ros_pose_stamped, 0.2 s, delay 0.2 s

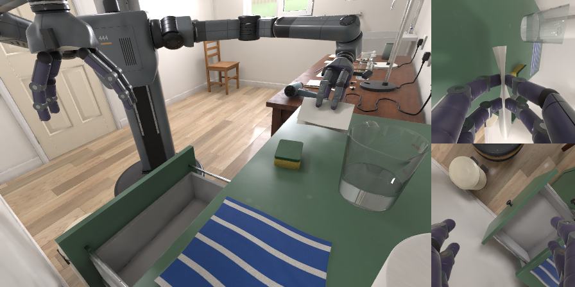R 678 39 1008, 0 0 -100, 0 100 0, 151, tips 22 -87 176, 22 87 176, -22 87 176, -22 -87 176. L 587 695 882, 59 -59 -55, 39 -39 83, 0, tips 22 8 177, 22 -8 177, -22 -7 177, -22 11 177. Camera 1178 256 1160, -85 10 -52, 16 98 -8
right_pose: {position: {x: 0.6776, y: 0.0393, z: 1.0078}, orientation: {x: 0.000, y: -1.000, z: 0.000, w: 0.000}}
right_gripper: {position: 0.1513}
right_thumb: {thumb_x: 0.0221, thumb_y: -0.0874, thumb_z: 0.1760}
right_index: {index_x: 0.0221, index_y: 0.0872, index_z: 0.1761}
right_middle: {middle_x: -0.0221, middle_y: 0.0872, middle_z: 0.1761}
right_ring: {ring_x: -0.0221, ring_y: -0.0872, ring_z: 0.1761}
left_pose: {position: {x: 0.5875, y: 0.6950, z: 0.8815}, orientation: {x: 0.815, y: 0.335, z: 0.180, w: 0.438}}
left_gripper: {position: 0.0000}
left_thumb: {thumb_x: 0.0224, thumb_y: 0.0081, thumb_z: 0.1767}
left_index: {index_x: 0.0221, index_y: -0.0084, index_z: 0.1769}
left_middle: {middle_x: -0.0221, middle_y: -0.0065, middle_z: 0.1769}
left_ring: {ring_x: -0.0221, ring_y: 0.0106, ring_z: 0.1770}

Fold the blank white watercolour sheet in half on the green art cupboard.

right_pose: {position: {x: 0.6776, y: 0.0389, z: 1.0077}, orientation: {x: 0.000, y: -1.000, z: 0.000, w: 0.000}}
left_pose: {position: {x: 0.5657, y: 0.7161, z: 0.8437}, orientation: {x: 0.811, y: 0.335, z: 0.182, w: 0.443}}
left_thumb: {thumb_x: 0.0222, thumb_y: -0.0225, thumb_z: 0.1591}
left_index: {index_x: 0.0221, index_y: 0.0347, index_z: 0.1490}
left_middle: {middle_x: -0.0221, middle_y: 0.0352, middle_z: 0.1487}
left_ring: {ring_x: -0.0221, ring_y: -0.0310, ring_z: 0.1504}
